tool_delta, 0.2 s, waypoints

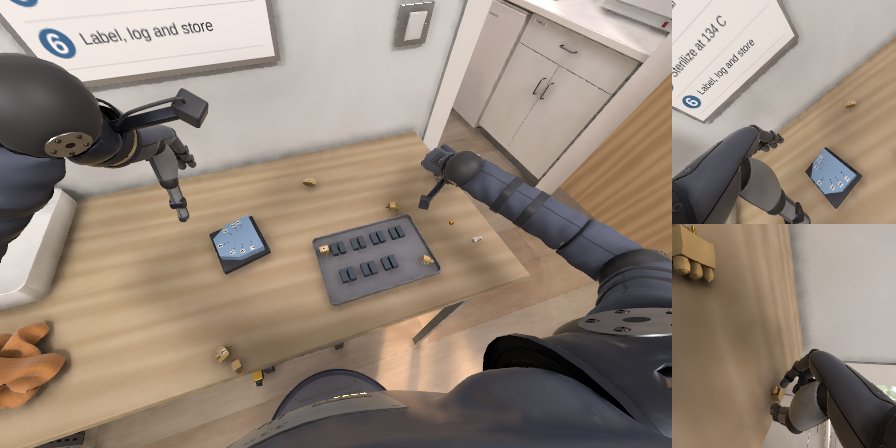R 299 535 551, 53 78 34, -53 0 85, 13, tips 15 27 124, 15 67 125, 6 44 75, -10 40 66, -22 39 60. L -243 310 298, 0 100 0, 26 0 -97, 96, tips 15 12 123, 21 -106 124, 4 -106 125, -13 -107 122, -28 -104 102. Base. Camera 552, 0 81 58, 100 0 0

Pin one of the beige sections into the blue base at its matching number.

R501501505500500500500t500500500i500500500m500500500l500500500 L500500500 B500500500
